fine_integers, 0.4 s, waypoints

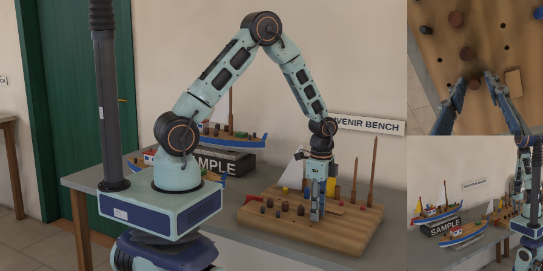R 382 -281 27, 1 0 -100, 100 1 1, 40. Base. Camera -812 -680 609, 79 55 -26, 57 -82 -1
38210,-28096,2698,22085,22284,53,3963,0,0,0

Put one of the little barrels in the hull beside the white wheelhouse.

38137,-28052,2691,22084,22278,52,1263,-8,15,0
